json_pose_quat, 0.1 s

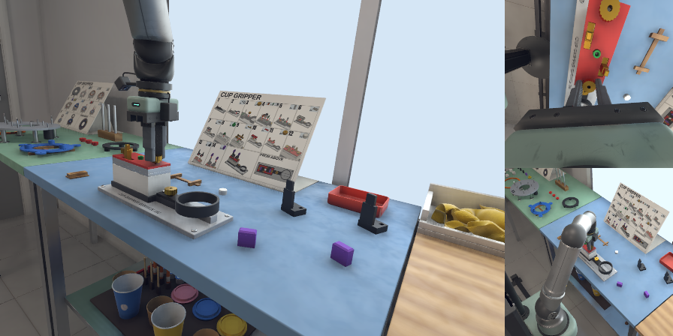R 463 223 111, 0 0 -100, 95 32 0, 24. Base. Camera 114 -286 246, 79 56 -25, 59 -80 8
{"arm": {"position": [0.463, 0.223, 0.111], "rotation": [0.000, 0.583, 0.813, 0.002], "gripper": 0.024}, "base": [0.000, 0.000, 0.000]}

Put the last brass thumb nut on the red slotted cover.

{"arm": {"position": [0.462, 0.222, 0.110], "rotation": [0.000, 0.742, 0.671, -0.002], "gripper": 0.000}}
